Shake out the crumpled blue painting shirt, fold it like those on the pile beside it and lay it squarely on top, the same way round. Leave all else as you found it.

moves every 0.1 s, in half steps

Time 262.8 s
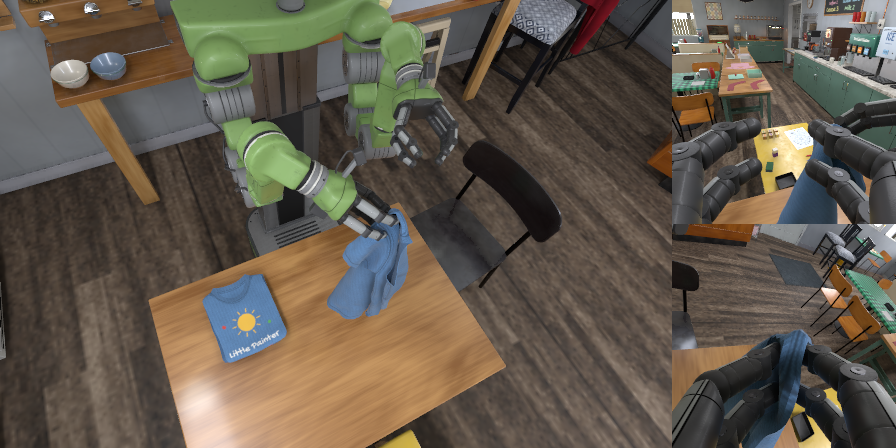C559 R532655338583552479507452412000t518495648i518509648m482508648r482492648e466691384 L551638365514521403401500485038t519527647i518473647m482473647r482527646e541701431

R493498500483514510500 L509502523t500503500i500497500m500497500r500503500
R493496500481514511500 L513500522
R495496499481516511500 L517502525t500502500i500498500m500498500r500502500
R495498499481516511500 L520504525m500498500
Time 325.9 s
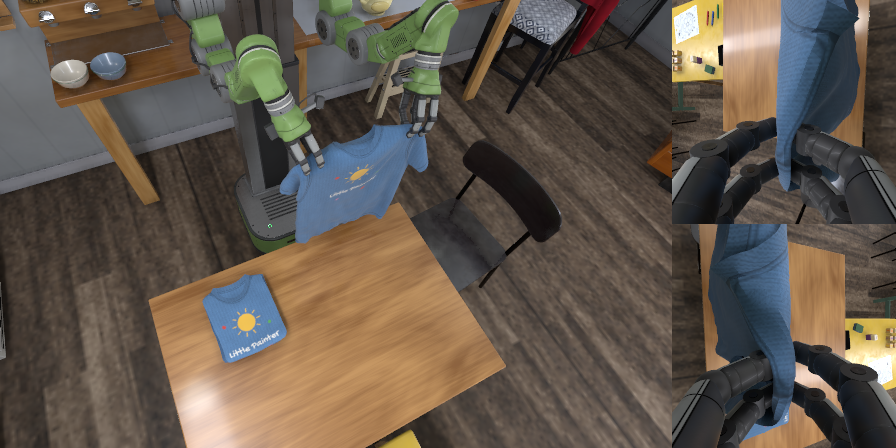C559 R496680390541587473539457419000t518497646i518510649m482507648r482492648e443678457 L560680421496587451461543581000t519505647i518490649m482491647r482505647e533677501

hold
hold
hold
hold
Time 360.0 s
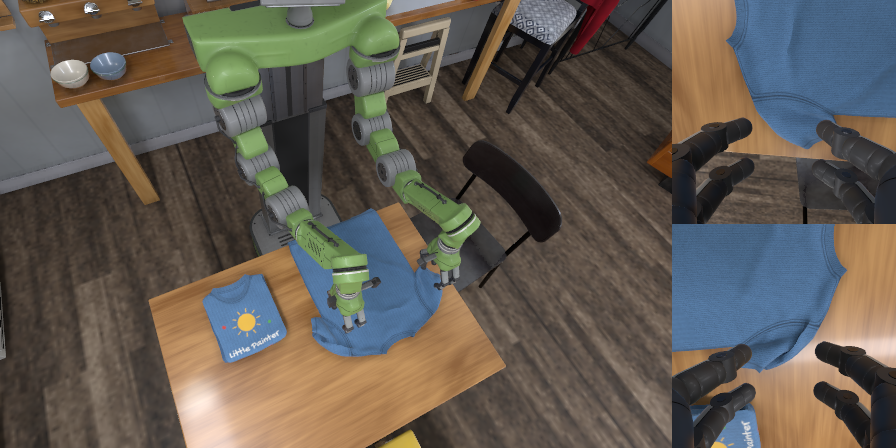C559 R522758327505599490543489411049t518467647i518533646m482533647r482467646e480727392 L589758359505599490457511590050t518533647i518467646m482467646r482532646e559727430

R481464530 L485464534
R482466529 L487466533
R484470528 L488470530
R487474524 L489474528
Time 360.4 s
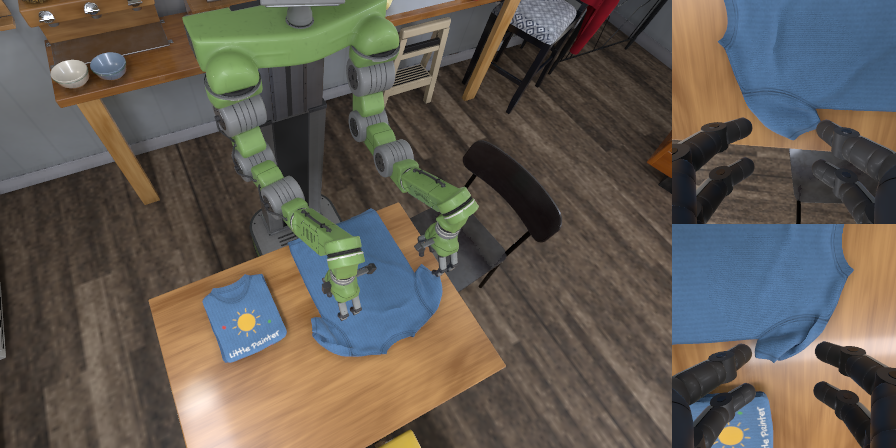C559 R519751333505599490543489410049t518467647i518533646m482533647r482467646e477723397 L586751365505599490457511590050t518533647i518467646m482467646r482532646e556723435

R491484517 L491484517
L497494507
hold
hold
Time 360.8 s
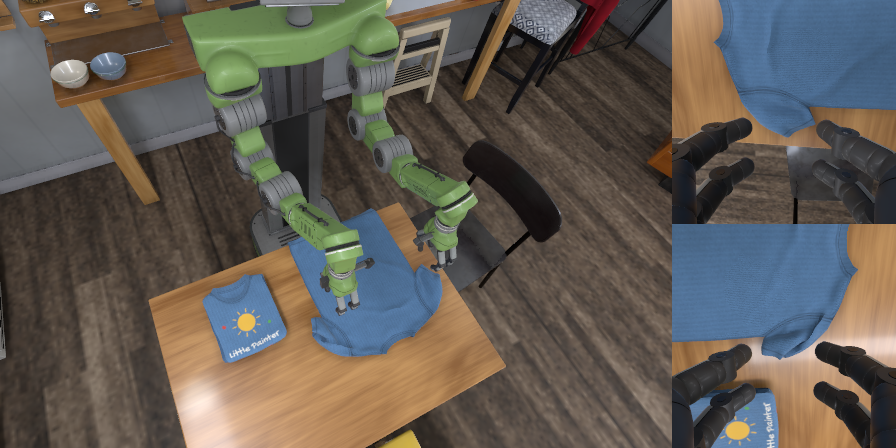C559 R518749335504599491543490410049t518467647i518533646m482533647r482467646e476721398 L585749367504599491457510590050t518533647i518467646m482467646r482532646e556721437

hold
hold
R496504500500494500500 L500504504500506500500t500499500i500501500m500501500
R493510497500488500500t500501500i500499500m500499500r500501500 L503514505502512499500i500502500r500499500
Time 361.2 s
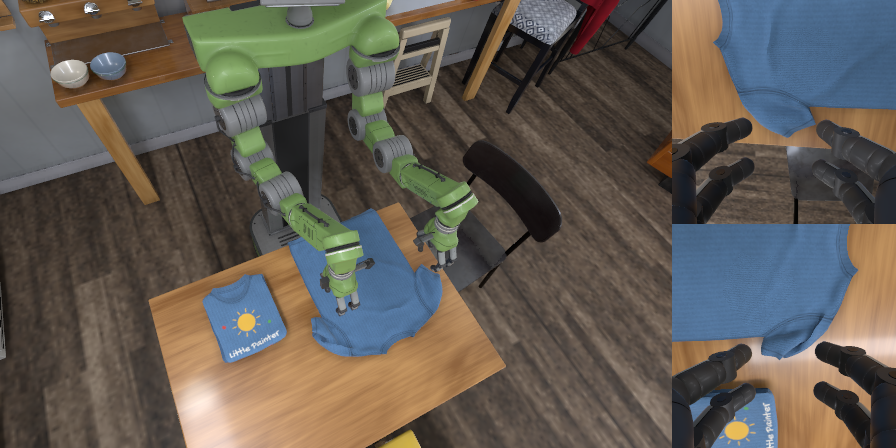C559 R517750335504600491545490411049t518467647i518533646m482533647r482467646e476721398 L585750367504599491459510591050t518533647i518467646m482467646r482532646e556721437

R491516493501482502500 L506520506502518499500t500497500i500504500m500505500r500496500
R489520493501480502500e495506496 L508522505502520499500t500498500i500501500m500502500r500498500e504508502
R489522493501478502500e495506496 L510524506502522499500t500497500i500503500m500503500r500497500e507508503
R489522493501476502500t500501500i500499500m500499500r500501500e497510495 L511524507502524499500t500494499i500508499m500508499r500492499e507512503
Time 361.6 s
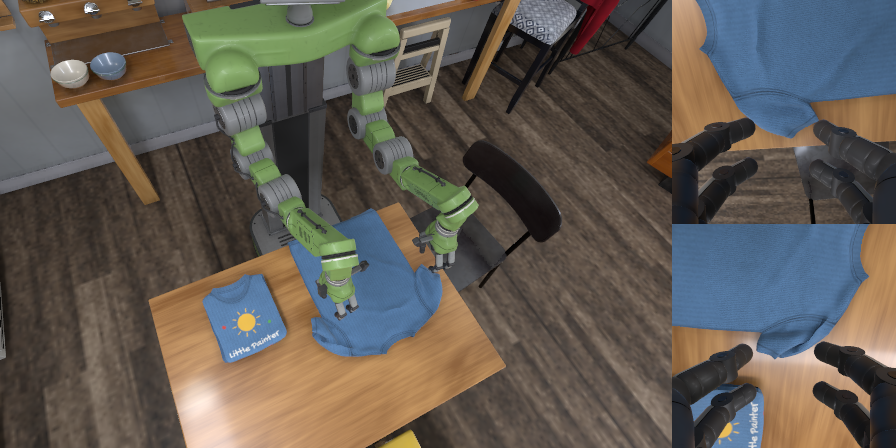C559 R516754333504600493557492418048t518468647i518532646m482532647r482468646e475723397 L587755368503600492473509596045t518530647i518469646m482470647r482530646e556724438

R488524491501474502500e496510493 L510530508503526501500t500499500i500501500m500501500r500500501e508514502
R487524489501472502500m500499500e494506494 L510530508503528501500i500500501r500501500e507512503
R487528489499472503500e494508494 L511532507502530499500e505512504
R487528489499470503500t500501500i500499500m500499500r500501500e496510493 L511532507502530499500t501500500m500499500r500501500e505512504
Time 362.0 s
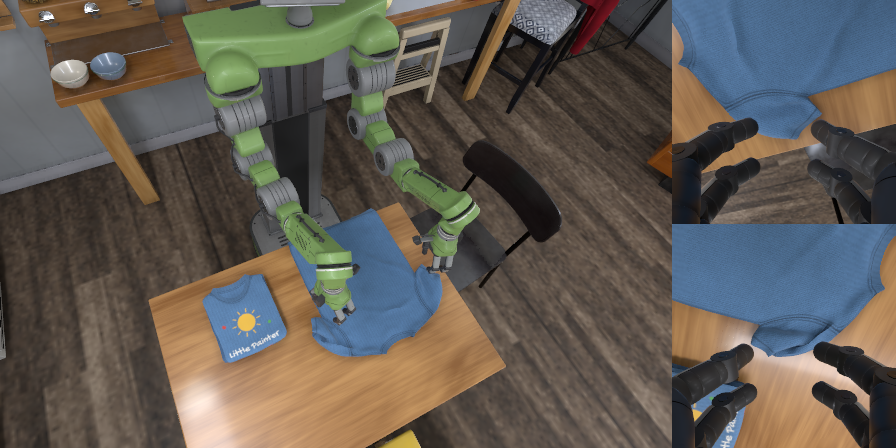C559 R513760330504600494573493432046t518469647i518531646m482531647r482469646e474725396 L590762369502600493493507600041t518529646i518471647m482472646r482529646e558727439

R485528490501470502500e495510491 L511532507502530499500t500499500i500501500r500499500e504510502
R485528490501470502500e495508491 L511532507502530499500t500498500i500502500m500501500e504510502
R487530489501470502500i500499500e497502495 L512534509503530498500t500497499i500506498m500505499r500495499e506518499
R487530489501468502500 L512536509503530498500t500499500i500502500m500502500r500498500
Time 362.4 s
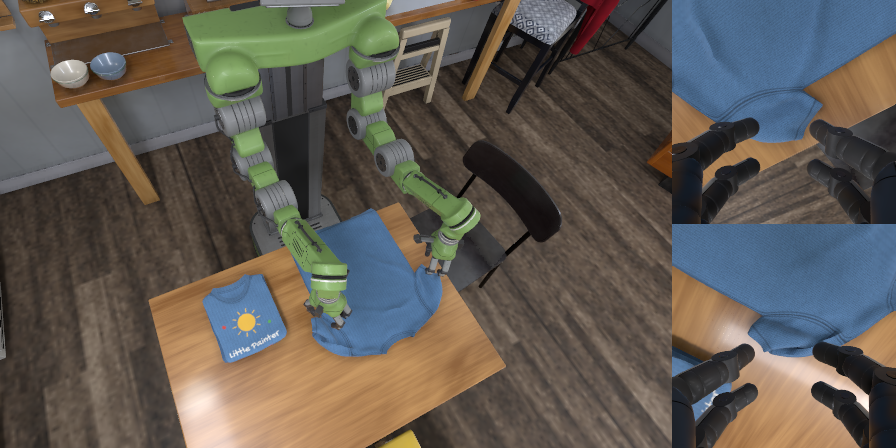C559 R511765328504600496585495448045t518470647i518531647m482531647r482469646e472726395 L592768370501600495513505599039t518527646i518472647m482472646r482528646e558729440

R487528489501468502500t500501500m500499500r500501500 L511532507502530499500t500497499i500505499m500504499r500496499
R487528489499470503500r500501500 L511532507502530499500t500499501i500499501m500500501r500500501
R487526489499472503500t500504499i500494499m500494499r500506499 L511532507502530499500t500498500i500504500m500504500r500496500
R487526489501472502500t500501500i500499500m500499500r500501500 L511530507503528501500t500500501i500499501m500500501r500500501
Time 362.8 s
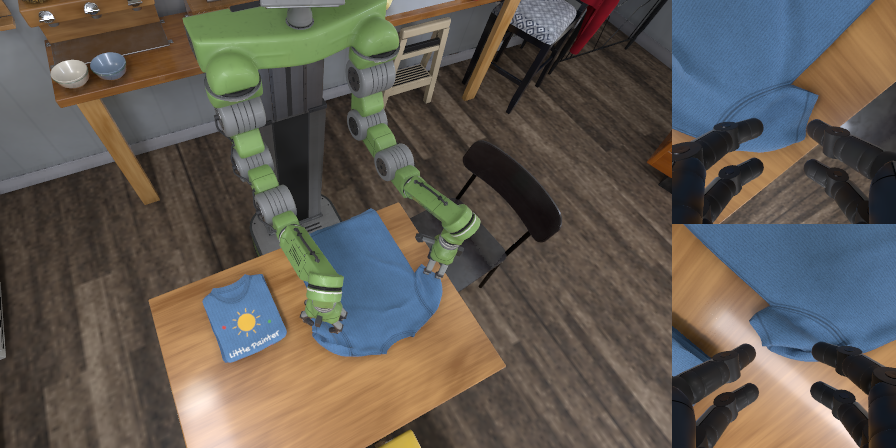C559 R508773325502600498596497471042t518471646i518529646m482529647r482471646e472730393 L595777372500600497538503592033t518525646i518476646m482476646r482525646e560734440

R488524491501474502500 L509528507503526501500
R489524493501476502500i500501501m500501501r500499501 L509528507502524499500i500499500m500500501r500500501
R489520493501478502500 L509524507502522499500t500499500r500499500
R490518494499480503500t500501500i500499500m500499500r500501500 L509522507502522499500i500501500m500501500
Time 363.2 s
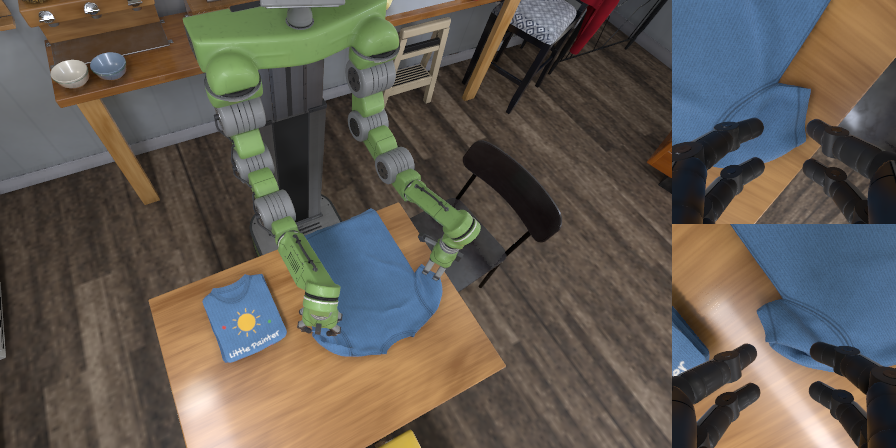C559 R505778323501600500599499490041t518471647i518529647m482529647r482471647e471732391 L597783373500600499554501584033t518525647i518476647m482476647r482524647e561738440

R491516493498482501500 L508518505502518499500t500498500i500501500
R493514497500484500500 L506516506502514499500
R495506499 L502508503500510500500
Re504514491
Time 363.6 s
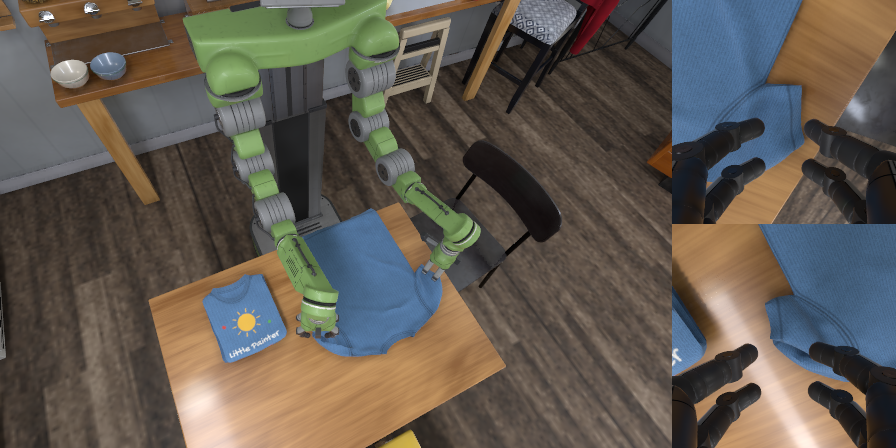C559 R504781321500600500600500501040t518472647i518528647m482528647r482472647e471734390 L599787374500600500564500577030t518523647i518477647m482477647r482523647e561740440

hold
hold
R499500503500498500500 L498506501499498498500
L498512501
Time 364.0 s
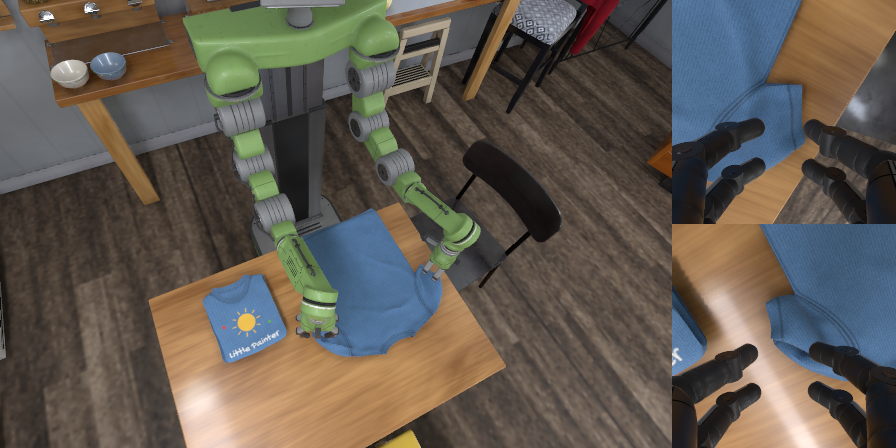C559 R504781321500600500600500501040t518472647i518528647m482528647r482472647e471735390 L599787373500600500564500577030t518523647i518477647m482477647r482523647e561740440

L498518501500498500500
L498520501
L498522501500498500500
L498522501
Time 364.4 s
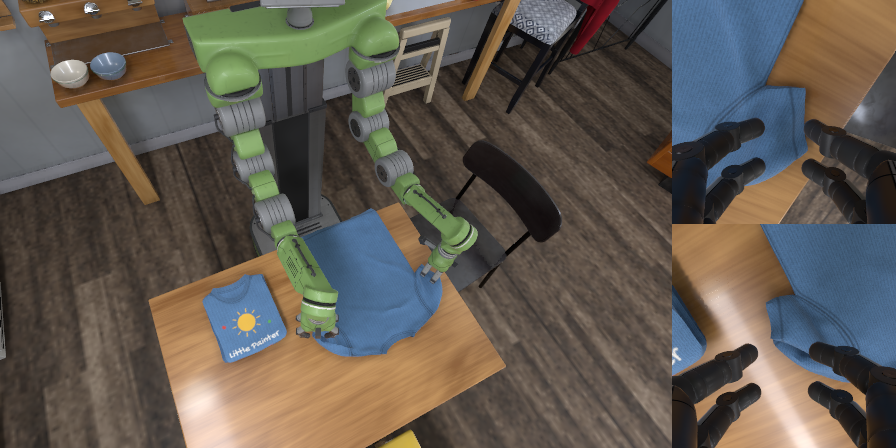C559 R504782321500600500600500501040t518472647i518528647m482528647r482472647e471735390 L599792373500600500562500578030t518523647i518477647m482477647r482523647e561742440

L498522501500498500500
L498522501
L498518501499498498500
L498514501
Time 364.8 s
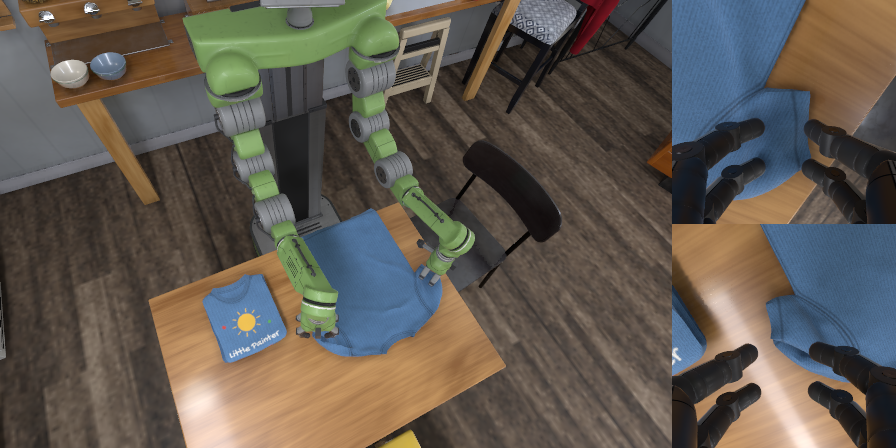C559 R504782321500600500600500501040t518472647i518528647m482528647r482472647e471735390 L599797373500600500561500579030t518523647i518477647m482477647r482523647e561744440

L498506501500498500500
hold
hold
L499500503
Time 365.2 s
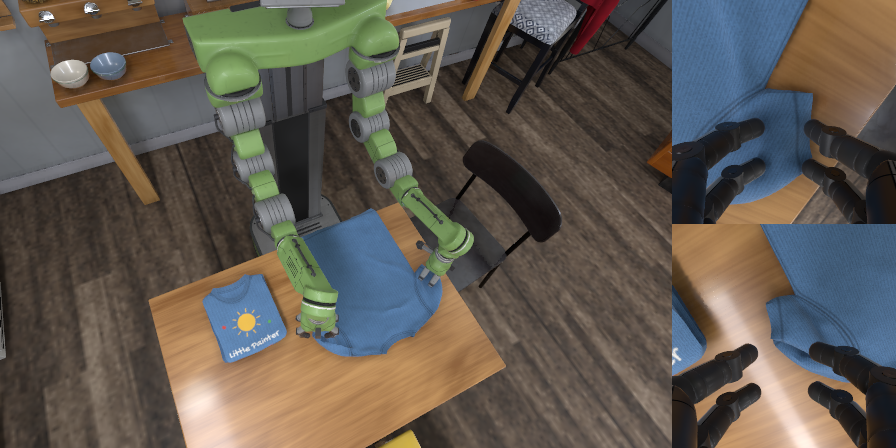C559 R504782321500600500600500501040t518472647i518528647m482528647r482472647e471735390 L599798373500600500561500579030t518523647i518477647m482477647r482523647e561744440

L499502503
L499504503
L498504501
L498504501
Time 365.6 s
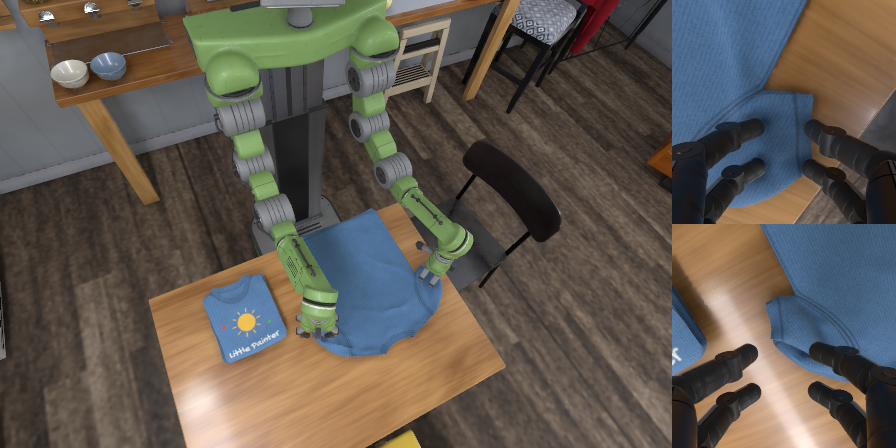C559 R504782321500600500600500501040t518472647i518528647m482528647r482472647e471735390 L599799373500600500561500579030t518523647i518477647m482477647r482523647e561744440

L498504501
L499504503
L499504503
L499504503t500498500i500503500m500502500r500497500
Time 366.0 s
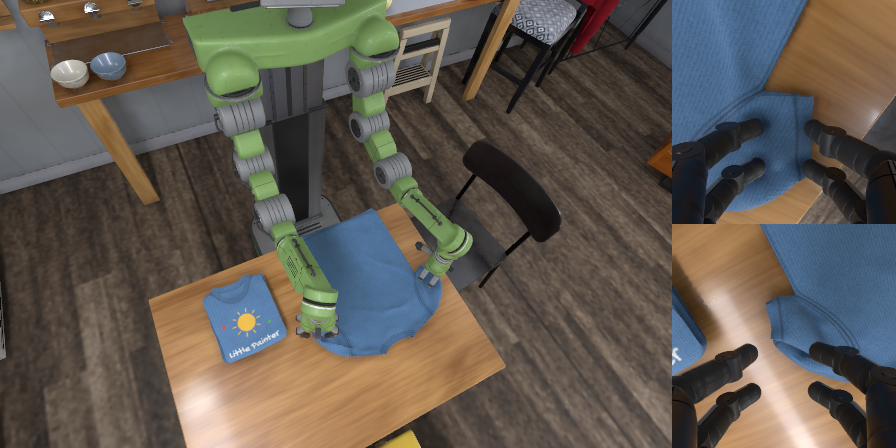C559 R504782321500600500600500501040t518472647i518528647m482528647r482472647e471735390 L599800373500600500561500579030t518523647i518477647m482477647r482523647e561745440

L498502501t500496498i500506498m500506498r500494498
L497502499t500491497i500513496m500514496r500487496
L497504499t500485495i500521492m500522492r500479492
L497502499t500481492i500525488m500526488r500474488
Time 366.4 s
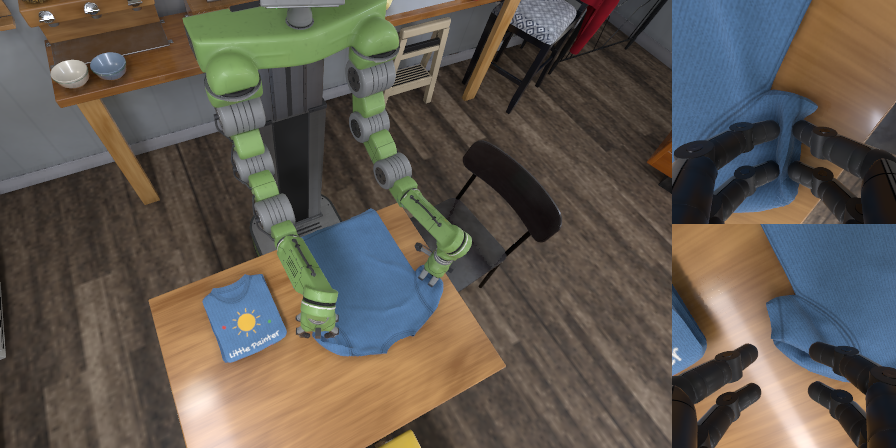C559 R504782321500600500600500501040t518472647i518528647m482528647r482472647e471735390 L598801373500600500561500579002t518511643i518493642m482492642r482508642e561745440

L497502499t500482492i500523488m500524488r500477488
L496502498t500487494i500517492m500519491r500481491
L496504498t500488495i500516493m500518492r500483492
L496504498t500486493i500520490m500521489r500479489
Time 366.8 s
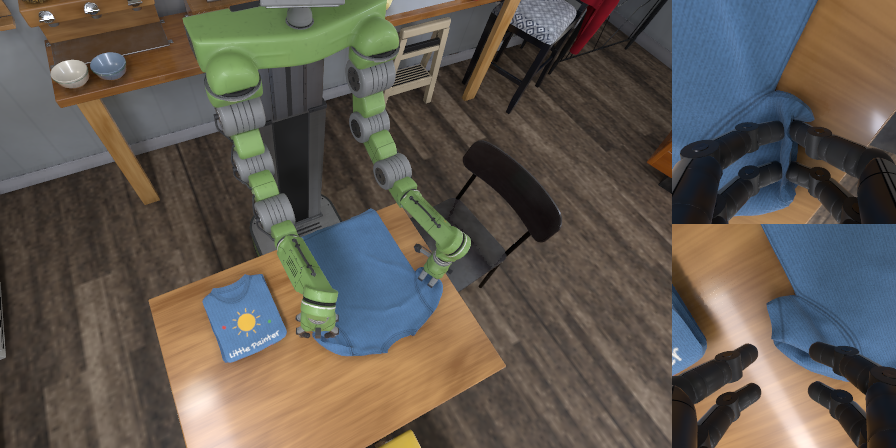C559 R504782322500600500600500501040t518472647i518528647m482528647r482472647e471735390 L598801372500600500561500579000t519510643i518493642m482493642r482508642e560745440

Lt500482491i500523487m500525486r500475486
R500498500 L496506500i500524486m500526485r500473485
L496506500t500481490i500525485
L495504499t500480490i500526485m500527484r500472484
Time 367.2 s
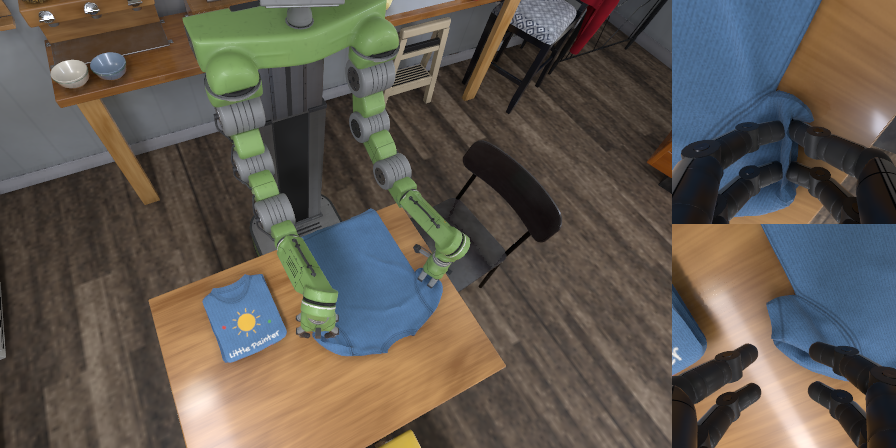C559 R504781321500600500600500501040t518472647i518528647m482528647r482472647e471735390 L597801371501600500561500580000t519509643i518494642m482493642r482508642e560745439

hold
L497506499
Lt500480489i500527484r500471484
L497506502
hold
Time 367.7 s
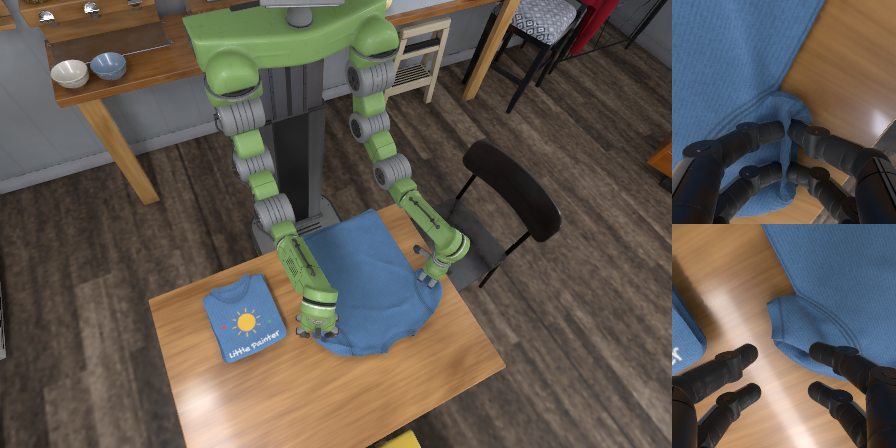C559 R504781321500600500600500501040t518472647i518528647m482528647r482472647e471735390 L597801371501600500561500579000t519509644i518493643m482493643r482508643e560745439

Lm500528483r500471483
Lt500479489
hold
hold
L497506502t500479488i500528483m500529483
hold
hold
Lr500470483
hold
hold
Lm500529482r500470482
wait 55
L497498502
L497490502501502502500
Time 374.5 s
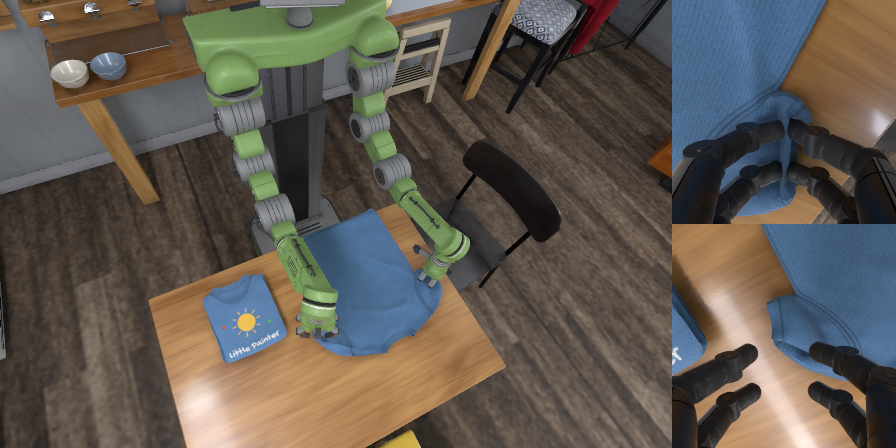C559 R504781321500600500600500501040t518472647i518528647m482528647r482472647e471735390 L597801371500600500561500579000t519509644i518493643m482493643r482508643e560745439

L497482502
L496474500501502502500
L493472500500504500500
L491472496500506500500
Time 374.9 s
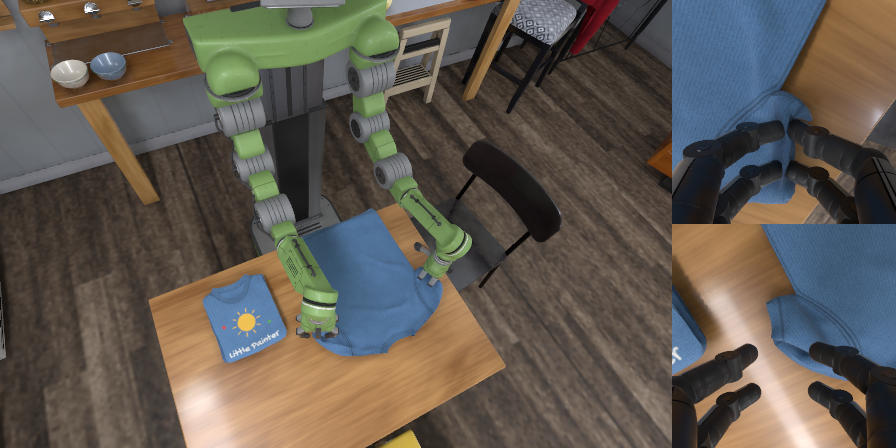C559 R504781321500600500600500501040t518472647i518528647m482528647r482472647e471735390 L596796370500600500563500578000t519509644i518493643m482493644r482508644e560743438

L489474497500506500500
L487472494500508500500
L483474494500508500500
L482472492500510500500
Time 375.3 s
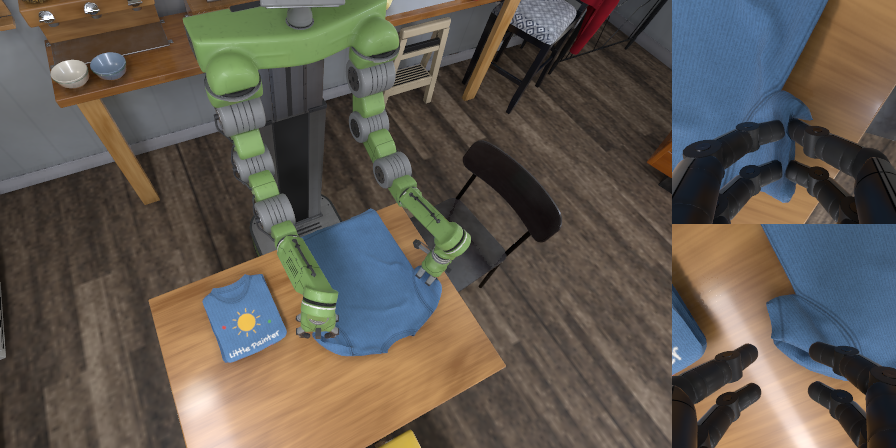C559 R504781321500600500600500501040t518472647i518528647m482528647r482472647e471735390 L593790369500600500567500574000t519509644i518493643m482493644r482508644e559741438

L479474492501512502500
L476474491500514500500
L472474489500516500500
L470476488500518500500
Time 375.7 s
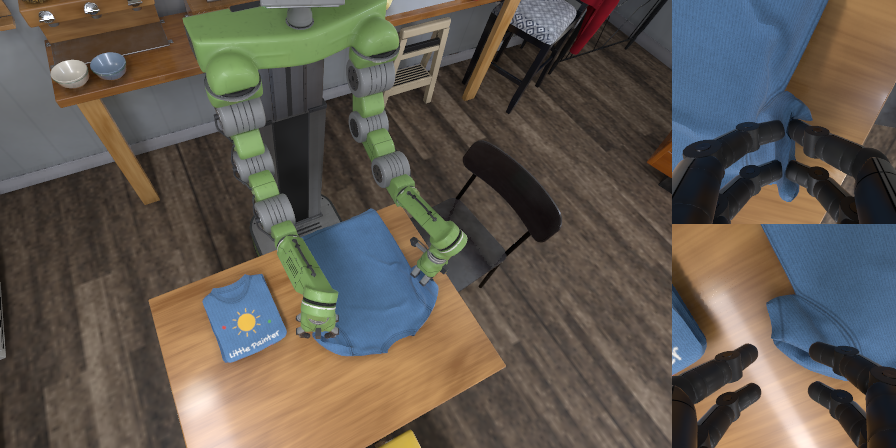C559 R504781321500600500600500501040t518472647i518528647m482528647r482472647e471735390 L587785366500600500575500566000t519509644i518493643m482493644r482508644e557738436

L468480486500518500500
L466482485501520502500
L462482483501522502500
L462484483500522500500
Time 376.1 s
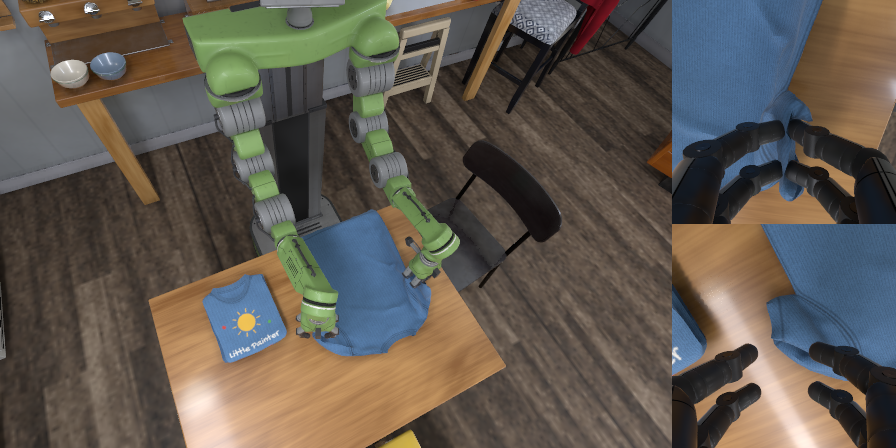C559 R504781321500600500600500501040t518472647i518528647m482528647r482472647e471735390 L580781362500600501584500554000t519509644i518493643m482493644r482508644e555736433

L462490483498522501500
L462492483498524501500
L459496482500524500500
L459498482500522500500
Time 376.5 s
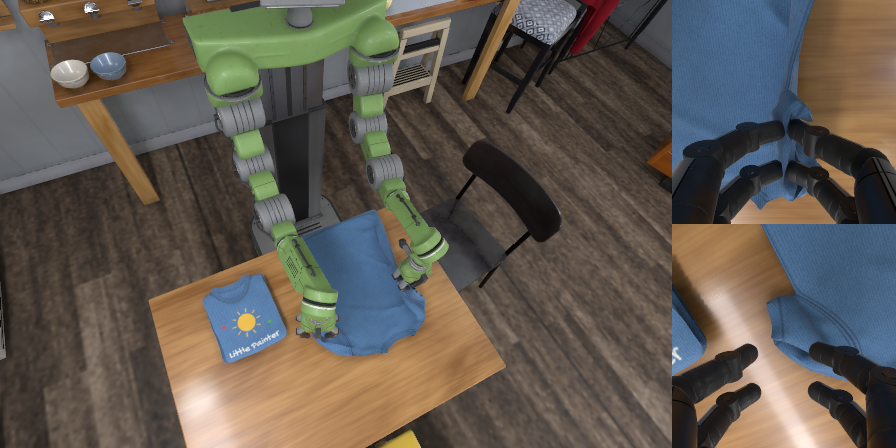C559 R504781321500600500600500501040t518472647i518528647m482528647r482472647e471735390 L571780358500600500592500538000t519509644i518493643m482493644r482508644e552735431

L460502484500522500500
L462504483498522501500
L463506485498522501500
L466510485500522500500
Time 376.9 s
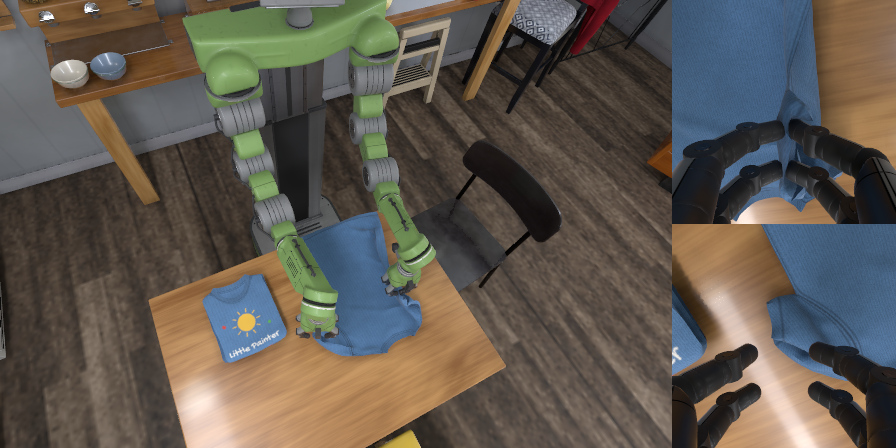C559 R504781321500600500600500501040t518472647i518528647m482528647r482472647e471735390 L563782354500600500597500522000t519509644i518493643m482493644r482508644e548735428

L468512486500520500500
L468514486498518501500
L472516489498516501500
L475516489498514501500
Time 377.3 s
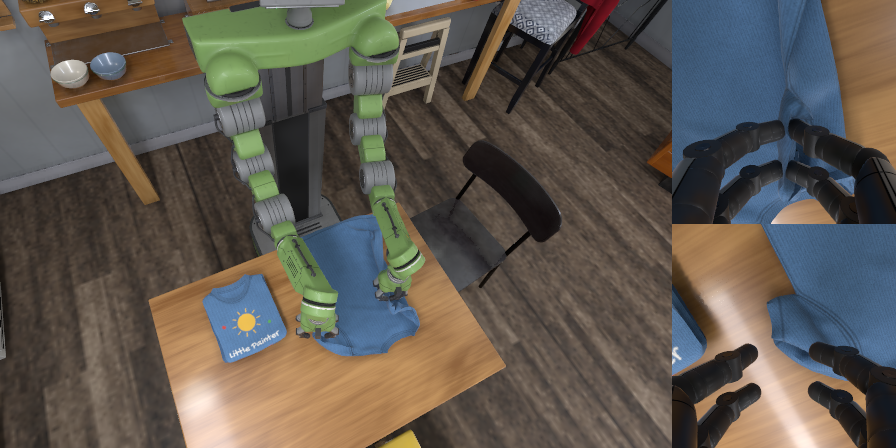C559 R504782321500600500600500501040t518472647i518528647m482528647r482472647e471735390 L557785351499600500600501509000t519509644i518493643m482493644r482508644e546736426

L477518493500512500500
L480518493499512498500
L484520496497510499500
L486520497498508501500
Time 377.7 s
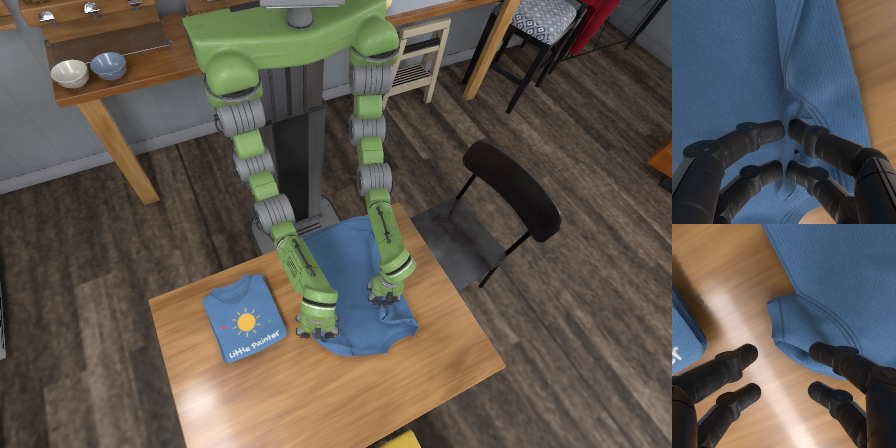C559 R504782321500600500600500501040t518472647i518528647m482528647r482472647e471735390 L553789349500600500600500502000t519509644i518493643m482493644r482508644e544738425

L489522497500506500500
L492520498500506500500
L495518499
L496518500
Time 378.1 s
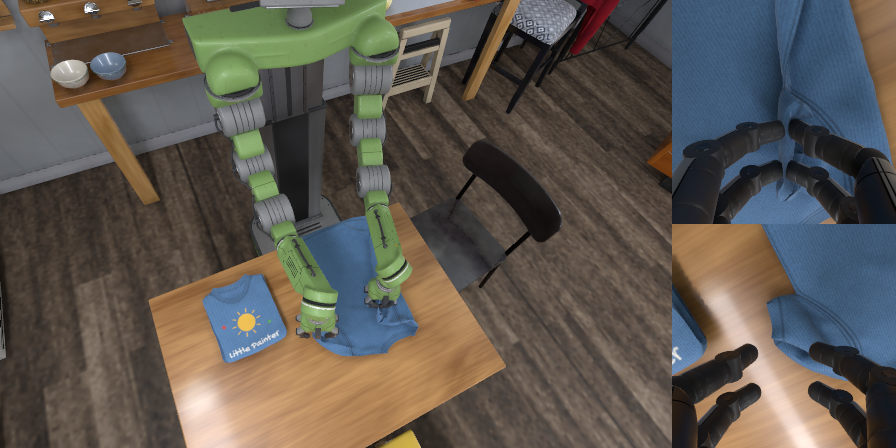C559 R504782321500600500600500501040t518472647i518528647m482528647r482472647e471735390 L551794348499600500600501498000t519509644i518493643m482493644r482508644e543739424

L497518502498502501500
L498514501
L499508503
hold
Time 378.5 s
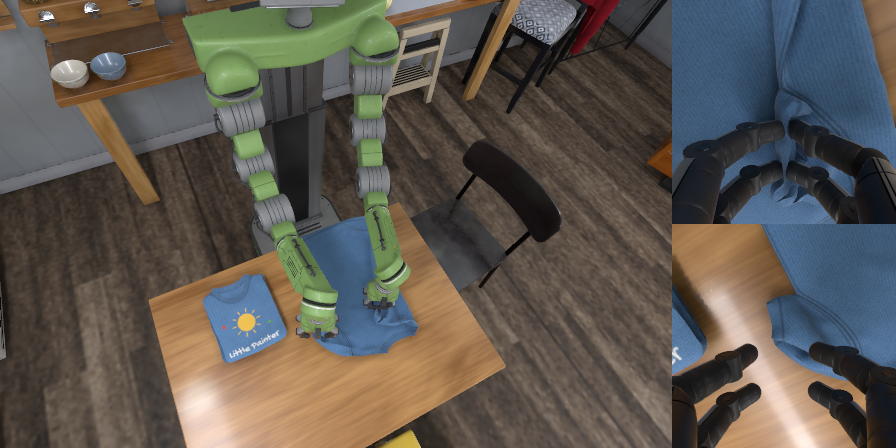C559 R504782321500600500600500501040t518472647i518528647m482528647r482472647e471735390 L551797348499600500600501497000t519509644i518493643m482493644r482508644e543740425

hold
hold
hold
hold
L501498502
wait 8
Lt499480489i500527484m500528483r500472483
Lt499482491i500523487m500524486r500475486
Lt499483491i500522488m500523487r500476487
L499498503t499487494i500517492m500519491r500481491
L497498502t499496499i500505499m500506498r500493498
L495498503t499506502i500492503m500493502r500506502
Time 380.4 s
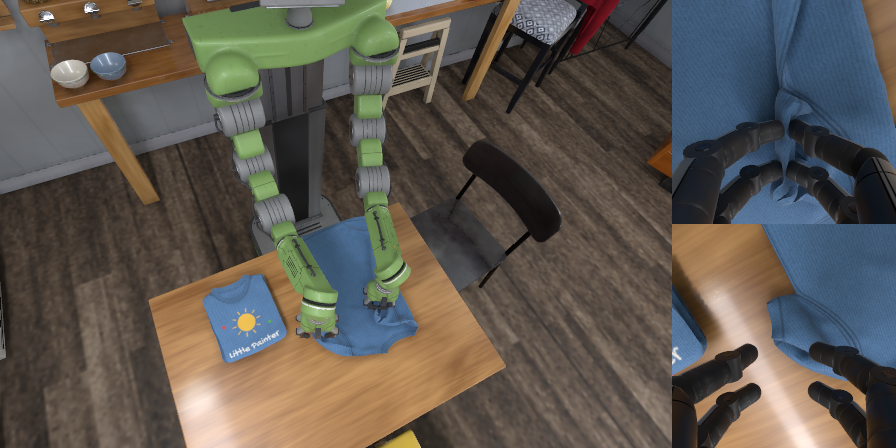C559 R504782321500600500600500501040t518472647i518528647m482528647r482472647e471735390 L551797348499600500600501497000t519509645i518493644m482493644r482508644e543740425

L495498503i500492503m500492502r500507502
L495498503t500511501i500486502m500486502r500513502
L495498503502500499500t500503500i500495501m500495501r500505501
L495498503t500506500i500493500m500493500r500507500
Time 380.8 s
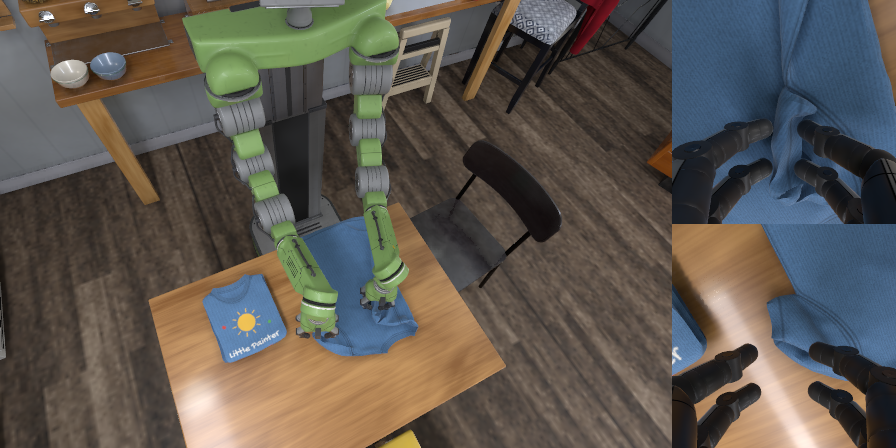C559 R504781321500600500600500501040t518472647i518528647m482528647r482472647e471735390 L550797348499600500600501497020t518518646i518482646m482482646r482518646e542740425

L495498503t500502500i500498500m500498500r500502500
L494498501t500507500i500493500m500493500r500508500
L494498501
L492498502r500505500
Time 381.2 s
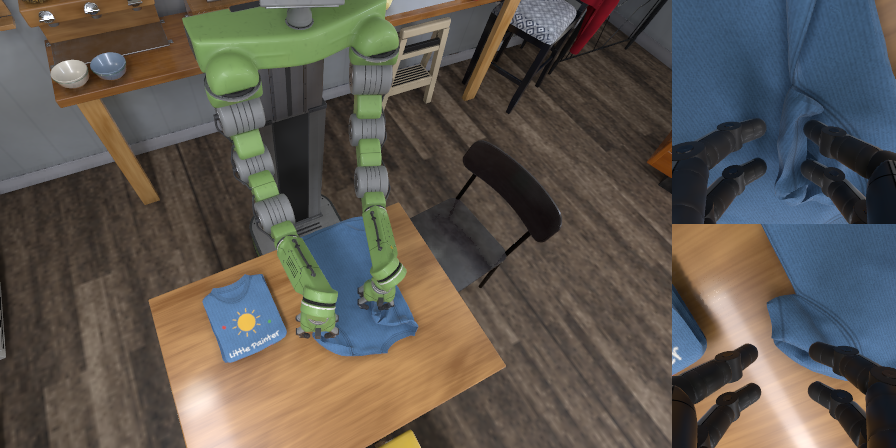C559 R504782321500600500600500501040t518472647i518528647m482528647r482472647e471735390 L548797348500600501600500497031t518524646i518477646m482477646r482524646e542740424

L489496502t500502500
L484496500i500499500m500499500
L480498498
L480498498
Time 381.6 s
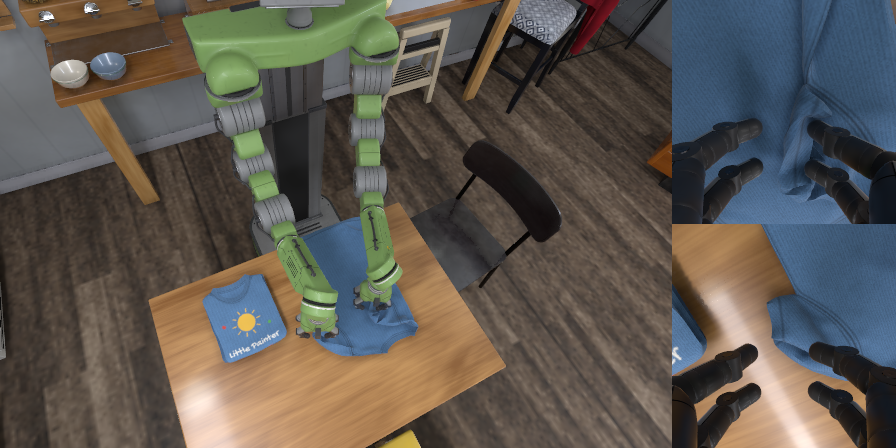C559 R504781321500600500600500501040t518472647i518528647m482528647r482472647e471735390 L545797347500600501600500497035t518526646i518475647m482475646r482526646e540739424

L478496499
L477494497
L478494499
L482496501
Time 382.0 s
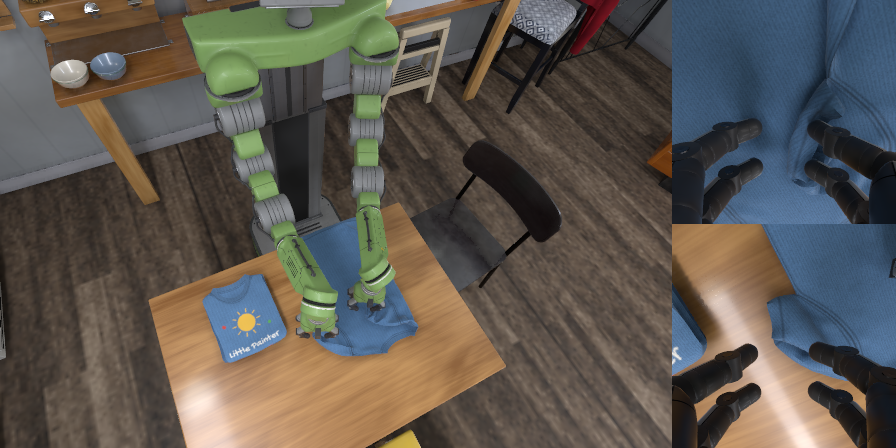C559 R504782321500600500600500501040t518472647i518528647m482528647r482472647e471735390 L540796346500600501600500497035t518526646i518475647m482475646r482526646e538739423

L485496502
L486488504
L488480507
L489472509
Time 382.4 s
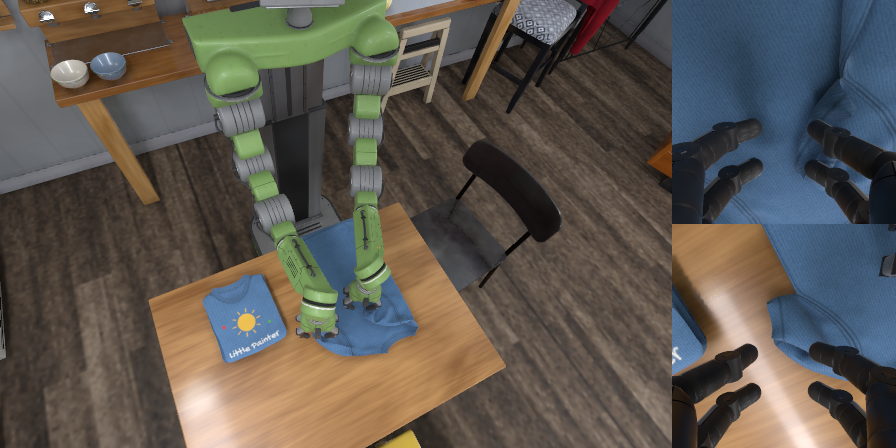C559 R504782321500600500600500501040t518472647i518528647m482528647r482472647e471735390 L537794347500600500600500497035t518526646i518475647m482475646r482526646e537738424

Re501498497 L490464511e497498502
L491458512
L491458512500500500500
L491464512
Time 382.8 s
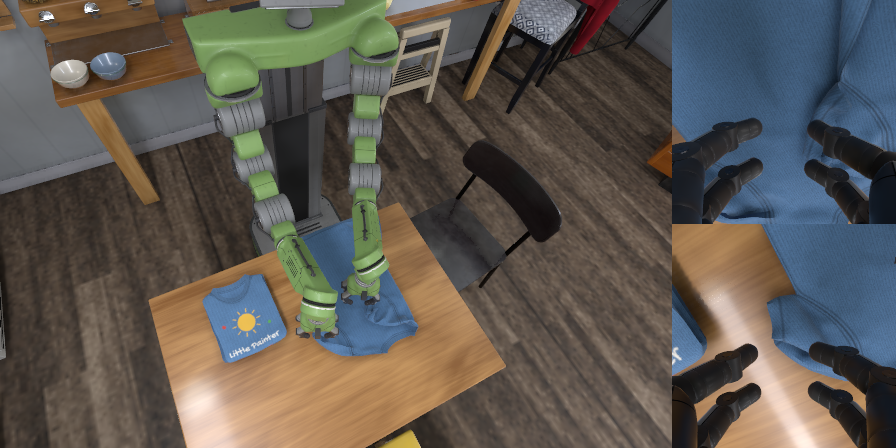C559 R504782321500600500600500501040t518472647i518528647m482528647r482472647e471735390 L535785349500600500600500497035t518526646i518475647m482475646r482526646e536737425

L491474517
L492480518
L494488522t500499500r500499500
L499492529500498500500
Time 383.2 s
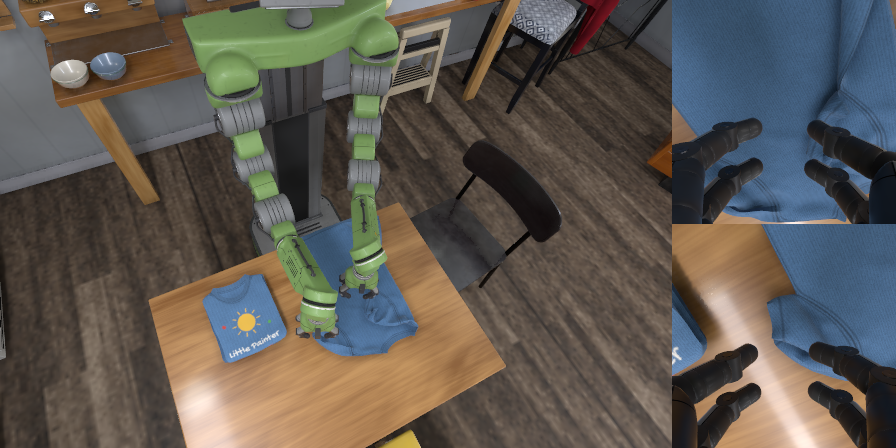C559 R504782321500600500600500501040t518472647i518528647m482528647r482472647e471735390 L534781352500600500600500497035t518525646i518475647m482475646r482526646e535736428

L501494532
L505494536500498500500
L508494542503496501500i500501500m500501500
L510494545503494501500
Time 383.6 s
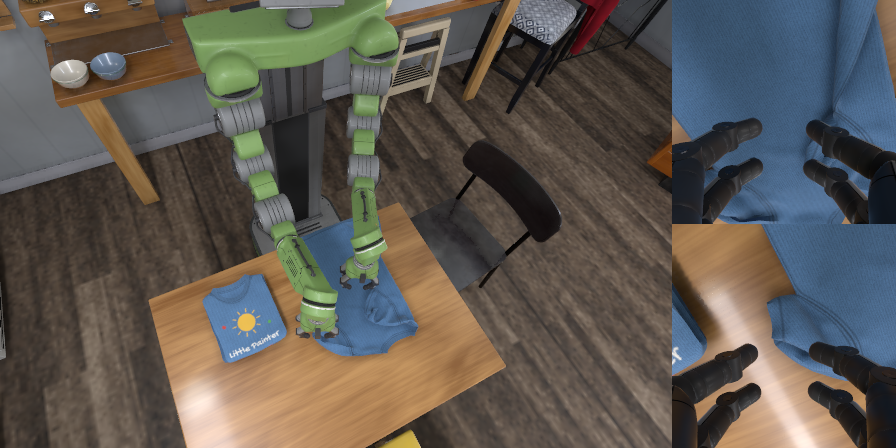C559 R504782321500600500600500501040t518472647i518528647m482528647r482472647e471735390 L534780360500600500600500499034t518525646i518475647m482475646r482525646e536738434

L514494547500494500500
Re502508496 L516494551500494500500e506494545
L517494555503494501500t500499500r500499500e506490545
L518496557503494501500t500497499i500504499m500504499r500496499
